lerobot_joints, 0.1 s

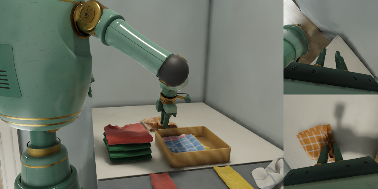R joints -11 64 -12 114 78 -69 -90, 342 -370 829, 23 21 -95, -67 -67 -31, 19. L joints 11 3 -34 121 49 -140 -21, 374 88 887, 31 0 -95, 91 -30 29, 30. Torso joints 379. Base. Camera -654 -786 1222, 86 46 -24, 47 -88 1
{"right_j1.pos": -11.2, "right_j2.pos": 63.7, "right_j3.pos": -11.9, "right_j4.pos": 114.0, "right_j5.pos": 78.1, "right_j6.pos": -69.1, "right_j7.pos": -90.4, "right_grip.pos": 17, "left_j1.pos": 10.5, "left_j2.pos": 2.8, "left_j3.pos": -34.2, "left_j4.pos": 120.8, "left_j5.pos": 49.0, "left_j6.pos": -140.2, "left_j7.pos": -20.8, "left_grip.pos": 27, "t1.pos": 379.2, "forward.pos": 0.0, "left.pos": 0.0, "turn_left.pos": 0.0}

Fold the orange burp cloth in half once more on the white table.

{"right_j1.pos": -7.9, "right_j2.pos": 64.7, "right_j3.pos": -15.2, "right_j4.pos": 114.5, "right_j5.pos": 78.3, "right_j6.pos": -75.6, "right_j7.pos": -85.2, "right_grip.pos": 21, "left_j1.pos": 10.5, "left_j2.pos": 2.8, "left_j3.pos": -34.2, "left_j4.pos": 120.8, "left_j5.pos": 49.1, "left_j6.pos": -140.2, "left_j7.pos": -20.8, "left_grip.pos": 27, "t1.pos": 379.2, "forward.pos": 0.0, "left.pos": 0.0, "turn_left.pos": 0.0}
